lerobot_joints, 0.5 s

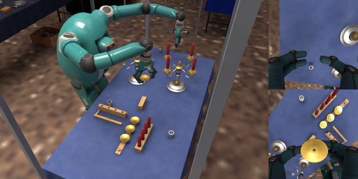R joints 92 59 -66 87 -83 98 1, 508 -217 1054, 0 0 -100, -68 -73 0, 34, tips 0 -27 130, 12 23 130, -12 24 131. L joints 76 66 -60 70 -91 92 -63, 545 389 966, 0 0 -100, 12 -99 0, 30, tips 0 24 129, 12 -23 130, -12 -23 130. Torso joints 486. Base. Camera 858 -1177 1883, -30 69 -66, 92 39 -2
{"right_j1.pos": 92.1, "right_j2.pos": 59.0, "right_j3.pos": -66.2, "right_j4.pos": 86.8, "right_j5.pos": -83.1, "right_j6.pos": 98.0, "right_j7.pos": 1.3, "right_grip.pos": 27, "right_thumb_x.pos": 0.0, "right_thumb_y.pos": -27.4, "right_thumb_z.pos": 129.6, "right_index_x.pos": 11.5, "right_index_y.pos": 23.1, "right_index_z.pos": 130.5, "right_middle_x.pos": -11.5, "right_middle_y.pos": 23.6, "right_middle_z.pos": 130.5, "left_j1.pos": 76.0, "left_j2.pos": 65.5, "left_j3.pos": -60.3, "left_j4.pos": 69.8, "left_j5.pos": -91.4, "left_j6.pos": 91.9, "left_j7.pos": -62.6, "left_grip.pos": 24, "left_thumb_x.pos": 0.0, "left_thumb_y.pos": 24.4, "left_thumb_z.pos": 129.5, "left_index_x.pos": 11.5, "left_index_y.pos": -22.9, "left_index_z.pos": 130.4, "left_middle_x.pos": -11.5, "left_middle_y.pos": -23.3, "left_middle_z.pos": 130.5, "t1.pos": 486.1, "forward.pos": 0.0, "left.pos": 0.0, "turn_left.pos": 0.0}

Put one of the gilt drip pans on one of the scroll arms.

{"right_j1.pos": 96.3, "right_j2.pos": 44.6, "right_j3.pos": -66.4, "right_j4.pos": 86.8, "right_j5.pos": -83.4, "right_j6.pos": 97.8, "right_j7.pos": 2.4, "right_grip.pos": 26, "right_thumb_x.pos": 0.0, "right_thumb_y.pos": -26.8, "right_thumb_z.pos": 129.6, "right_index_x.pos": 11.5, "right_index_y.pos": 22.5, "right_index_z.pos": 130.5, "right_middle_x.pos": -11.5, "right_middle_y.pos": 22.9, "right_middle_z.pos": 130.2, "left_j1.pos": 76.0, "left_j2.pos": 65.6, "left_j3.pos": -60.3, "left_j4.pos": 69.9, "left_j5.pos": -91.4, "left_j6.pos": 91.9, "left_j7.pos": -62.6, "left_grip.pos": 24, "left_thumb_x.pos": 0.0, "left_thumb_y.pos": 24.2, "left_thumb_z.pos": 129.4, "left_index_x.pos": 11.5, "left_index_y.pos": -22.6, "left_index_z.pos": 130.3, "left_middle_x.pos": -11.5, "left_middle_y.pos": -23.0, "left_middle_z.pos": 130.4, "t1.pos": 486.1, "forward.pos": 0.0, "left.pos": 0.0, "turn_left.pos": 0.0}
